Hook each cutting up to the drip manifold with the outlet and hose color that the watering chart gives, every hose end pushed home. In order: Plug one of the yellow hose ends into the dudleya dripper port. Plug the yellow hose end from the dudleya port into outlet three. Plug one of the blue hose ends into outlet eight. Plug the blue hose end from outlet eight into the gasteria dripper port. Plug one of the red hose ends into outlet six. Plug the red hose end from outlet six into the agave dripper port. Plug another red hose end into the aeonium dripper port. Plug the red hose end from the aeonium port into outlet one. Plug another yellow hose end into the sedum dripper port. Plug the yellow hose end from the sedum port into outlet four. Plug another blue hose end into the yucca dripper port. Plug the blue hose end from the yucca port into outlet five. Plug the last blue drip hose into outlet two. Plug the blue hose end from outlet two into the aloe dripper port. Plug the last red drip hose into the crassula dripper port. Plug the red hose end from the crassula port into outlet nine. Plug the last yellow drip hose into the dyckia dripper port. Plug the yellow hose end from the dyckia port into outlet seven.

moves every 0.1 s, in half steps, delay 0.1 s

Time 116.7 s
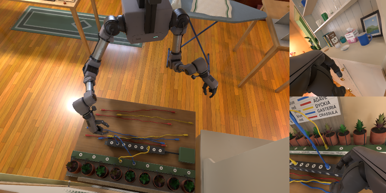C562 R447759332573568503483522404011t516528624i522564625m505543574r489540566l473538559e412743437 L615743386511594469428529562010t515472624i522436625m505457574r489460566l473462559e569761470

B462498483
B450498478
B442497474
B438497472
B436497471
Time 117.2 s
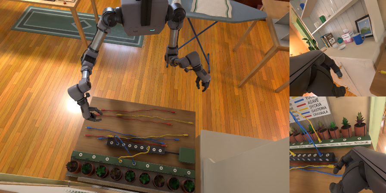C562 R430760361573568498476522405011t516528624i522564625m505543574r489540566l473538559e402743470 L602743402509595469432529568010t515472624i522436625m505457574r489460566l473462559e561761491

B437497472
B442497475
B448498477
B459498482
B472499487
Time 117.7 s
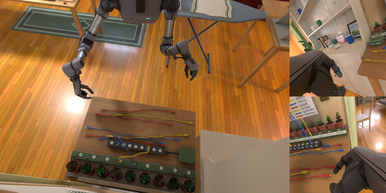C562 R411760400573568491467522408011t516528624i522564625m505543574r489540566l473538559e395743509 L586743424506595468439529574010t515472624i522436625m505457574r489460566l473462559e555761515

R502496492500498500500 B485499493
hold
hold
hold
hold
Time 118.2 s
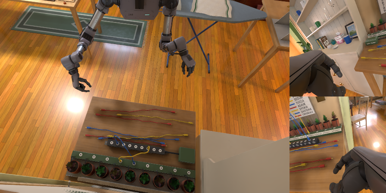C562 R408759406572568490466522408011t516528624i522564625m505543574r489540566l473538559e394743513 L584743428505594468440529575010t515472624i522436625m505457574r489460566l473462559e554761518

hold
hold
hold
R510498489498498512500 L491502482502504492500
R520498479498494526500 L480506460506510485500
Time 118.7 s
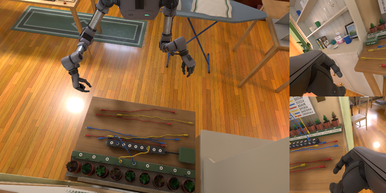C562 R408760407572569490466522408011t516528624i522564625m505543574r489540566l473538559e395743512 L584743427506594468441529575010t515472624i522436625m505457574r489460566l473462559e553761517

R533496463498490542500 L470508432507518477500
R543494452498488555500 L463510415508522471500
R553494446496486563500 L458516404511524465500
R559496443497484571500 L452520396511526461500
R558500445498484573500 L451518396511528461500
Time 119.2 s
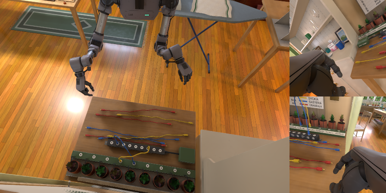C562 R417759396536593493470504405011t515528624i522564625m505543574r489540566l473538559e425747494 L575746407525593474463534587010t515472624i522436625m505457574r489460566l473462559e539754504

R559506447497484575500 L452520396511528461500
R554514452495484574500 L454532402512530459500
R553524455497482575500 L455550409513532457500
R545538460496482577500 L462570426512530459500
R540548467495484574500 L472584445511528461500
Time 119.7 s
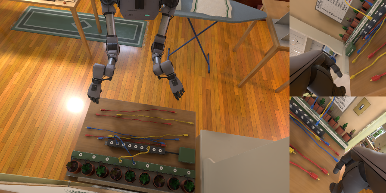C562 R427762384479597492485488402011t515528624i522564625m505543574r489540566l473538559e451744487 L565753384549583475496530595010t515472624i522436625m505457574r489460566l473462559e535747494

R533554476495484565500 L483586467509526466500
R525554482496486556500 L488582476508522472500
R517544489497488541500 L493564483506516480500
R511530492497492528500 L495544488502510488500
R505516496497496514500 L498524495501506494500
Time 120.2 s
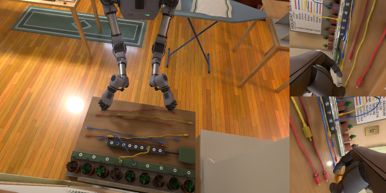C562 R434774377431570483507483402011t515528624i522564625m505543574r489540566l473538559e461743489 L560773373567568470524518595010t515472624i522436625m505457574r489460566l473462559e537745490

hold
hold
hold
R500514500 L502514501499496502500
R498528499 L501526503499494502500
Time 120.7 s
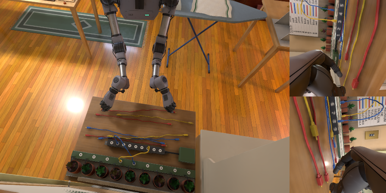C562 R434775376428567481509482402011t515528624i522564625m505543574r489540566l473538559e461744489 L560775373567567469526517595010t515472624i522436625m505457574r489460566l473462559e538745490

R498532499 L499532502
R498530499 L498530499500498500500
R501526498 L501524498
R500520500501500498500 L502518501
R500510500 L500510500
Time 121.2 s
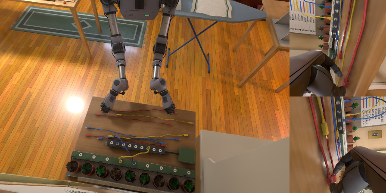C562 R434782376428567481509482402011t515528624i522564625m505543574r489540566l473538559e459743488 L560782373568567471523518596010t515472624i522436625m505457574r489460566l473462559e539745489

R500504500 L499506502
L500500500
hold
hold
R500498500
R500494500t500500501
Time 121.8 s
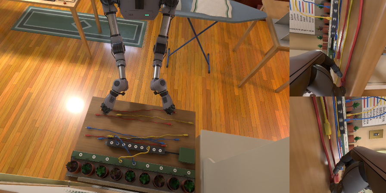C562 R434784376429568482509483402011t515528624i522564625m505543574r489540566l473538559e459743488 L560784373568567471523518596010t515472624i522436625m505457574r489460566l473462559e539745489

R502498501
R502502501
R500504500
Rt500500499
hold
hold
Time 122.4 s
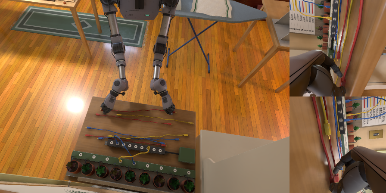C562 R434784376429568482509483402011t515528625i522564625m505543574r489540566l473538559e459743488 L560784373568567471523518596010t515472624i522436625m505457574r489460566l473462559e539745489

Rt500502500i500499500 Lt500499500i500501500
R497500501t500504500i500495500 L503502499t500496500i499504500
hold
Rt500504500i500495500 Lt500496500i499504500
Rt500503500i500495500 Lt500496500i499504500
Rt500503500i500495500 L500498500i499504500
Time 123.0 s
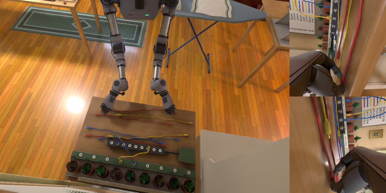C562 R433784376429568482509483402003t515533624i521559626m505543574r489540566l473538559e459743488 L561784373568567471523518596003t515467624i522441625m505457574r489460566l473462559e540745489

R500496500t500499500i500499500 L499496502t500496500i499505500
R500494500t501508498i500492497m500500499r500500499 L497494501t501497499i500504499
Rt502517494i499484493m500500497r500500497l500500498 Lt502488496i499512495m500500497r500500498l500500498
Rt502523491i498479490 Lt503480492i499519490r500500497
Rm500500497r500500497l500500497 Lt503478491i499520490m500500497l500500497
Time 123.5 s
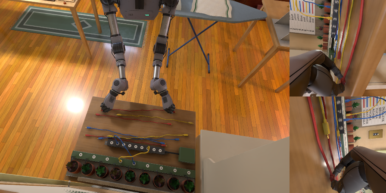C562 R433783376429568482509483402000t514535624i521556625m505543572r489541564l473538558e459743488 L560783373568567471523518596000t514465624i521444625m505457573r489460565l473462558e539745489

Rt505521492i498479490m500500497r500500497 Lm500500497r500500497
Rm500500497l500500498 Li498520491m500500497r500500497l500500498
Rm500500497r500500497l500500498 Lm500500497l500500498
Lt507480493m500500497r500500497l500500498
R500496500t508520492m500500497r500501497l500501498 L502496501
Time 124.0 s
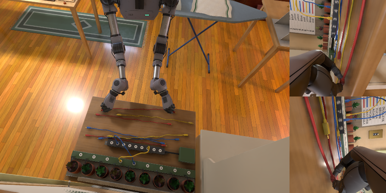C562 R433783376429568482509483402000t511536623i521555625m505543567r489541559l473538554e459743488 L560783373568567471523518596000t512463623i521444625m505457567r489460560l473462554e539745489

R496482500 L504478502499498502500m500500497r500499497l500499498
R494466503501500498500m500500497r500501498l500501498 L502458505499496506500
R500458509506500489500 L505456512498490517500
R511460514509498478500 L508462520495484527500t507480492i498521490m500499498r500499499l500499499
R519466519510498472500m500501499r500501499l500501499 L512468524492480532500
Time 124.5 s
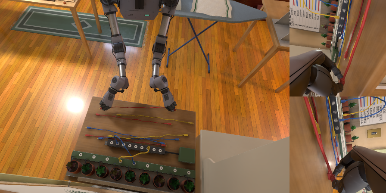C562 R433776378433572483508484402000t512536623i521555625m505543564r488542556l473539552e460744489 L561776375563573473517521596000t512463624i521444625m505457565r488459557l473461552e537745491

R525472522510500467500 L511474526494478533500
R532472526514500460500 L512476529494476537500m500499499r500499499l500499499
R542470528517498455500t508520493m500501500 L516472531491472543500
R555466533519498447500 L520466540488466553500
R562464537521498441500 L523464548487462559500
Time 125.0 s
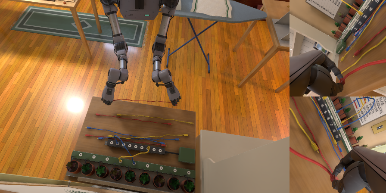C562 R445768386468594493506495400000t513536624i521555625m505545563r488543556l472540551e464743490 L564768384534591478481529594000t513463624i521444625m505455562r488457556l472460551e538749496

R568462538522498440500 L524464553487460563500
R571462537523498438500t507521492 L524464553488460566500
R573466538525500439500 L524466553488460566500
R572466540525500439500 L524466553488460566500
R572468540523500438500 L525468556488460566500t508480492
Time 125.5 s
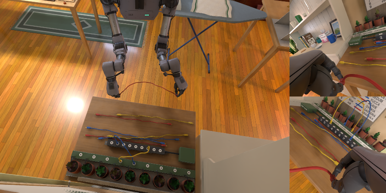C562 R466759397522597513510511401000t514535624i521555625m505545563r488543556l472540551e462742487 L568759398486594470435514575000t513463624i521444625m505455562r488457555l472460551e546754502

R569472536521498441500 L522468554488460562500
R563476530520498449500 L520472549490464558500
R551482524517500459500 L517478541492470550500
R543486518512502468500t508522492 L516482531493476539500
R533492515510502476500 L509486522495484527500
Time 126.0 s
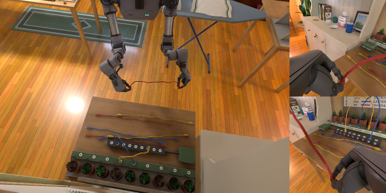C562 R482753405556578526518520404000t514535624i521555625m505545563r488543556l472540551e459743489 L571751409457577454417486553000t513463624i521444625m505455562r488457555l472460551e557758510

R519496507506500485500 L503492511497492514500
L501496503
L500500500
hold
hold
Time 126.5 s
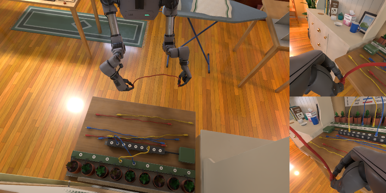C562 R486752406563572529520521404000t516535624i521555625m505545563r488543556l472540551e459745490 L572750411453572450416479549000t513463624i521444625m505455562r488457555l472460551e561759513

hold
hold
hold
Lt508479492
B501500500
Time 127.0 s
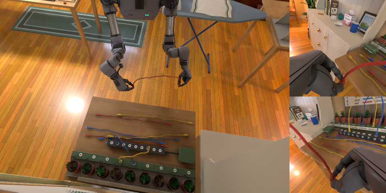C562 R486752406563572529519521404000t516535624i521555625m505545563r488543556l472540551e459745490 L572750411453572450416479549000t514463624i521444625m505455562r488457555l472460551e561759513

B506500498
Rt505522491 B516500496
B527499492
B539498489
B549498486
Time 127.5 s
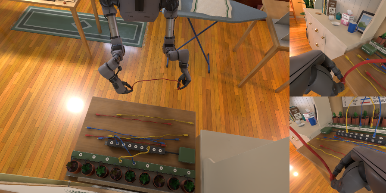C562 R482752397564572527517521404000t515535624i521555625m505545563r488543556l472540551e457745480 L569750399452572451417479551000t515464624i521444625m505455562r488457555l472460551e560759501

B556498485
B561498483
B565497482
B566497481
R499500502 B568497481
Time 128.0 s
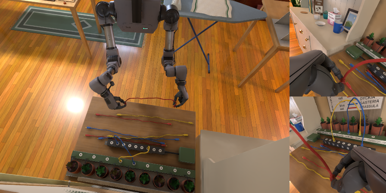C562 R470752365565572523511521403000t515535624i521555625m505545563r488543556l472540551e451745450 L557750362449572454420479556000t515464624i521444625m505455562r488457555l472460551e554759464

B565497481
B561498483
B555498485
B547498487
B538498489
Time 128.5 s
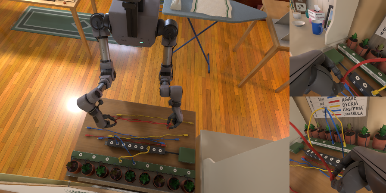C562 R457751336566572519505521402000t515535624i521555625m505545563r488543556l472540551e443745422 L543750328446572457424479561000t515464624i521444625m505455562r488457555l472460551e547759430

B527499492
B515500495
hold
hold
hold
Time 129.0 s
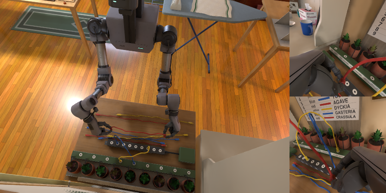C562 R453752329567572518504521402000t515535624i521555625m505545563r488543556l472540551e440745416 L539750320445572458425479562000t515464624i521444625m505455562r488457555l472460551e545759422

hold
hold
hold
hold
hold
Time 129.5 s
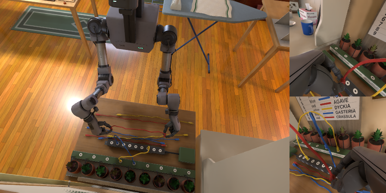C562 R453751329567572518504521402000t515535624i521555625m505545563r488543556l472540551e440745416 L539750320445572458425479562000t515464624i521444625m505455562r488457555l472460551e545759422

hold
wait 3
L499500497
L489504483
L475510465
L461512444
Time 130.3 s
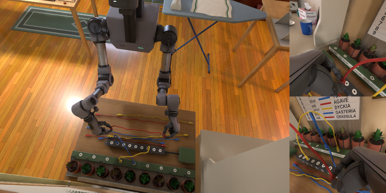C562 R453752329567572518504521402000t515535624i521555625m505545563r488543556l472540551e441745416 L537751316445572458425479562000t515464624i521444625m505455562r488457555l472460551e541758419

L454516429t505479491
L448518417
L446522413
L448526419
L453530426
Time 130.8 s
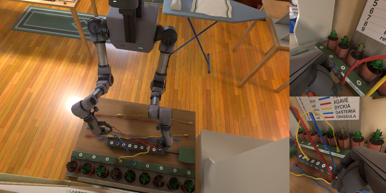C562 R453751329567572518504521402000t515535624i521555625m505545563r488543556l472540551e441745416 L524756295445573459425479563000t514464624i521444625m505455562r488457555l472460551e529750406

L462530442
L470528458
L482520475
L489514486
hold
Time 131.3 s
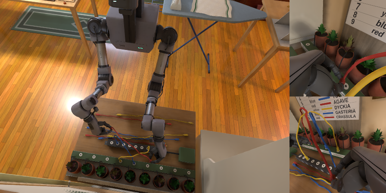C562 R453751329567572518504521402000t515535624i521555625m505545563r488543556l472540551e441745416 L517762285445573458425479562000t514464624i521444625m505455562r488457555l472460551e526745400

hold
hold
hold
hold
hold
L492504489499500497500
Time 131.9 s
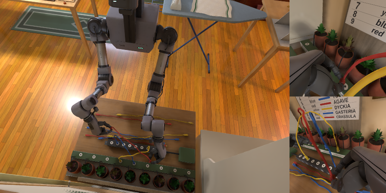C562 R453751329567572518504521402000t515535624i521555625m505545563r488543556l472540551e440745416 L517763285445572458425479562000t514464624i521444625m505455562r488457555l472460551e525745400

Rt504522491i498480491 L483510480496500495500
L482512479496500495500
L487512486497498496500
L492512494
L496512498
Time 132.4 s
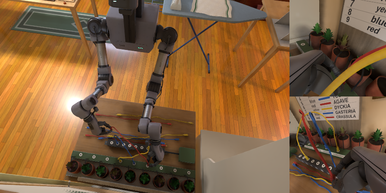C562 R453751329567572518504521402000t514536624i521556626m505545563r488543556l472540551e440745416 L513766280448573456424483562000t514464624i521444625m505455562r488457555l472460551e523742398

L500512500
L502512501
L500512500
L500512500
Rt507521492i498479490
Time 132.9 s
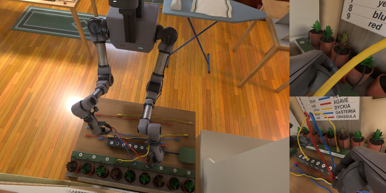C562 R453751329567572518504521402000t514537624i521556626m505545563r488543556l472540551e440745416 L513768280448573456424483562000t514464624i521444625m505455562r488457555l472460551e523743398

hold
L499506502
hold
hold
L499510502
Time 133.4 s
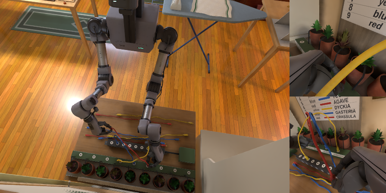C562 R453751329567572518504521402000t515536624i521556626m505545563r488543556l472540551e440745416 L513769280448573456424483562000t515464624i521444625m505455562r488457555l472460551e523743398

L499516502
L498516504
L497516505
L495518504
L495518504
